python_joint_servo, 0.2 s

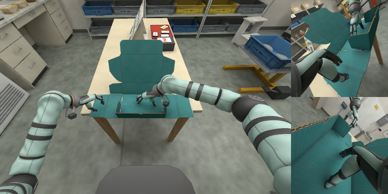R joints 66 36 -68 85 98 -53 -14, 503 -7 793, 2 3 -100, 18 98 3, 81, tips 13 -11 103, 18 89 104, 3 90 105. L joints 14 33 4 110 87 -87 8, 464 251 824, 1 -25 -97, -81 56 -16, 37, tips 13 -15 105, 18 -64 106, 3 -64 106. Torso joints 220. Base. Head 0 45. Camera 149 -1 1335, 60 0 -80, 0 -100 0
right.servo_j([1.154, 0.636, -1.184, 1.477, 1.708, -0.921, -0.240])
right.gripper.move(0.081)
right.move_thumb(0.013, -0.011, 0.103)
right.move_index(0.018, 0.089, 0.104)
right.move_middle(0.003, 0.090, 0.105)
left.servo_j([0.246, 0.576, 0.071, 1.918, 1.523, -1.526, 0.139])
left.gripper.move(0.037)
left.move_thumb(0.013, -0.015, 0.105)
left.move_index(0.018, -0.064, 0.106)
left.move_middle(0.003, -0.064, 0.106)
torso.move(0.220)
base.move(0.000, 0.000, 0.000)
head.move(-0.001, 0.781)

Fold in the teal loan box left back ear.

right.servo_j([1.155, 0.619, -1.197, 1.449, 1.712, -0.934, -0.246])
right.move_thumb(0.013, -0.008, 0.104)
right.move_middle(0.004, 0.091, 0.106)
left.servo_j([0.294, 0.584, 0.131, 1.795, 1.608, -1.504, 0.165])
left.gripper.move(0.041)
left.move_thumb(0.013, -0.013, 0.105)
left.move_index(0.018, -0.065, 0.106)
left.move_middle(0.003, -0.065, 0.106)
